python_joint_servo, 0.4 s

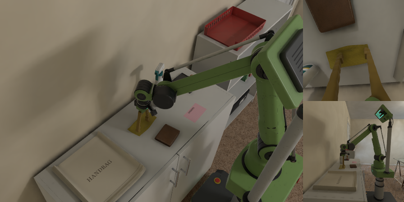R joints -28 19 126 0 89 21, 611 299 30, 0 0 -100, -12 99 0, 70. Torso joints 168. Camera -21 1006 1258, 43 -52 -74, -75 -66 4
arm.servo_j([-0.489, 0.336, 2.204, -0.008, 1.554, 0.367])
arm.gripper.move(0.070)
torso.move(0.168)

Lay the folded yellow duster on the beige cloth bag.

arm.servo_j([-0.519, 0.351, 2.111, -0.016, 1.554, 0.398])
arm.gripper.move(0.024)
